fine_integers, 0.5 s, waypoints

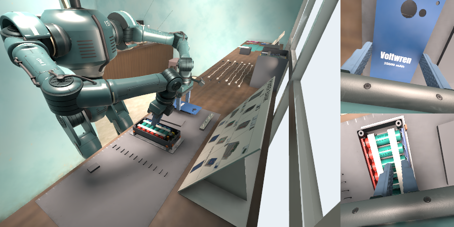R 422 -25 65, -34 0 -94, 0 100 0, 16. L 424 215 35, 0 0 -100, -4 -100 0, 83. Base. Camera 754 -465 462, -43 72 -54, 85 52 2
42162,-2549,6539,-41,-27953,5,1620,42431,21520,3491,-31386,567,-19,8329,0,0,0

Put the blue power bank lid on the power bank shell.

41143,-11368,7578,1231,-29058,-109,1120,42664,12992,7200,-31400,370,-28,7835,-21,-8,0
